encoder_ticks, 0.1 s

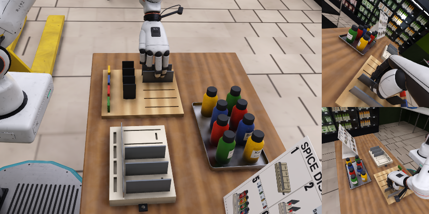R joints -38 37 87 -63 96 103, 579 230 902, 0 -5 -100, 15 -99 5, 0, tips 22 55 176, 34 75 178, 10 74 177, -14 57 86, -29 56 78. Torso joints 505. Base. Camera 534 -839 1644, 5 76 -65, 100 -1 6
1620,2465,3043,1328,3143,3222,0,22,55,176,34,75,178,10,74,177,-14,57,86,-29,56,78,505,0,0,2048

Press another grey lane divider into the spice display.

1620,2465,3043,1329,3142,3222,0,24,79,167,31,62,173,8,62,171,-14,58,82,-29,57,75,505,0,0,2048
